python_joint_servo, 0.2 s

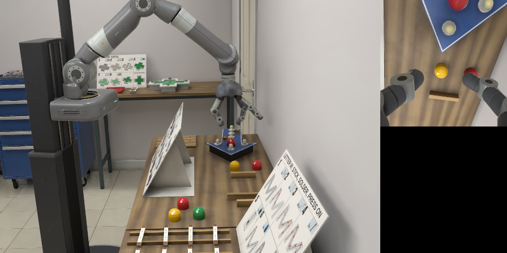R joints -11 41 1 89 -15 57 -22, 668 126 197, 3 2 -100, 95 32 3, 52, tips 0 -39 176, 30 124 157, 0 36 178, -30 124 157. Torso joints 862. Base. Camera 873 -1678 700, -20 94 -28, 98 20 -3
arm.servo_j([-0.184, 0.718, 0.021, 1.546, -0.268, 0.987, -0.388])
arm.gripper.move(0.052)
arm.move_thumb(0.000, -0.039, 0.176)
arm.move_index(0.030, 0.124, 0.157)
arm.move_middle(0.000, 0.036, 0.178)
arm.move_ring(-0.030, 0.124, 0.157)
torso.move(0.862)
base.move(0.000, 0.000, 0.000)

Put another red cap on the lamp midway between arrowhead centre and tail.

arm.servo_j([-0.163, 0.706, -0.076, 1.564, -0.206, 0.986, -0.163])
arm.gripper.move(0.053)
arm.move_thumb(0.000, -0.040, 0.176)
arm.move_index(0.030, 0.124, 0.158)
arm.move_middle(0.000, 0.037, 0.178)
arm.move_ring(-0.030, 0.125, 0.157)
